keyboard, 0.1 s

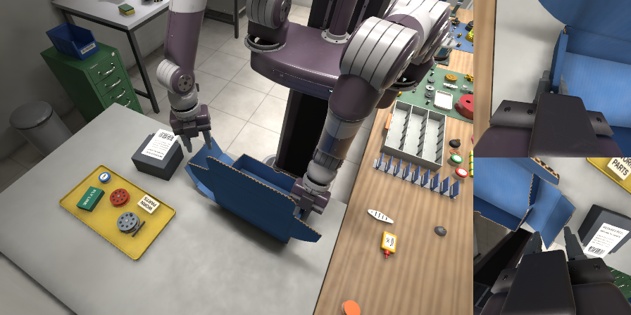R -106 552 455, 11 99 -3, -99 10 -12, 46. L 172 687 282, -25 88 -40, -85 0 53, 13. Base. Camera 710, 0 80 60, 100 0 0

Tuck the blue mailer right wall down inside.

R> a8 f1 w4 e4 l1 x4 L> x5
